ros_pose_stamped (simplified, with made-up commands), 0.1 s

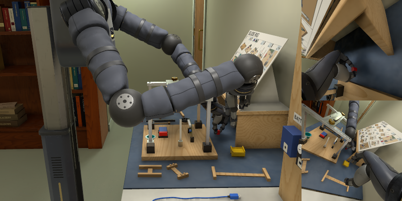R 509 -271 1034, 3 14 -99, 17 97 14, 56, tips 15 11 125, 24 82 126, 7 82 125, -10 40 66, -21 39 59. L 551 45 849, -9 18 -98, -85 -53 -2, 3, tips 15 -34 124, 16 -60 126, 7 -44 66, -10 -41 59, -21 -40 54. Base. Camera 251 -1112 1362, 1 95 -30, 100 -2 -2
right_pose: {position: {x: 0.5087, y: -0.2714, z: 1.0335}, orientation: {x: 0.087, y: 0.994, z: 0.071, w: 0.008}}
right_gripper: {position: 0.0563}
right_thumb: {thumb_x: 0.0146, thumb_y: 0.0112, thumb_z: 0.1246}
right_index: {index_x: 0.0240, index_y: 0.0824, index_z: 0.1256}
right_middle: {middle_x: 0.0066, middle_y: 0.0824, middle_z: 0.1253}
right_ring: {ring_x: -0.0098, ring_y: 0.0402, ring_z: 0.0661}
right_little: {little_x: -0.0211, little_y: 0.0389, little_z: 0.0594}
left_pose: {position: {x: 0.5511, y: 0.0450, z: 0.8487}, orientation: {x: -0.869, y: 0.483, z: 0.085, w: 0.059}}
left_gripper: {position: 0.0034}
left_thumb: {thumb_x: 0.0150, thumb_y: -0.0337, thumb_z: 0.1243}
left_index: {index_x: 0.0156, index_y: -0.0601, index_z: 0.1256}
left_middle: {middle_x: 0.0065, middle_y: -0.0440, middle_z: 0.0663}
left_ring: {ring_x: -0.0098, ring_y: -0.0408, ring_z: 0.0593}
left_little: {little_x: -0.0212, little_y: -0.0403, little_z: 0.0542}
base: {forward: 0.0000, left: 0.0000, turn_left: 0.000}

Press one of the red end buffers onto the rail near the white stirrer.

right_pose: {position: {x: 0.5085, y: -0.2713, z: 1.0332}, orientation: {x: 0.087, y: 0.994, z: 0.070, w: 0.008}}
right_gripper: {position: 0.0566}
right_thumb: {thumb_x: 0.0147, thumb_y: 0.0117, thumb_z: 0.1245}
right_index: {index_x: 0.0240, index_y: 0.0822, index_z: 0.1256}
right_middle: {middle_x: 0.0066, middle_y: 0.0821, middle_z: 0.1253}
right_ring: {ring_x: -0.0098, ring_y: 0.0402, ring_z: 0.0663}
right_little: {little_x: -0.0209, little_y: 0.0392, little_z: 0.0588}
left_pose: {position: {x: 0.5487, y: 0.0459, z: 0.8504}, orientation: {x: -0.879, y: 0.468, z: 0.069, w: 0.052}}
left_gripper: {position: 0.0004}
left_thumb: {thumb_x: 0.0158, thumb_y: -0.0404, thumb_z: 0.1224}
left_index: {index_x: 0.0164, index_y: -0.0543, index_z: 0.1239}
left_middle: {middle_x: 0.0064, middle_y: -0.0439, middle_z: 0.0661}
left_ring: {ring_x: -0.0099, ring_y: -0.0409, ring_z: 0.0589}
left_little: {little_x: -0.0208, little_y: -0.0400, little_z: 0.0546}
base: {forward: 0.0000, left: -0.0001, turn_left: 0.000}
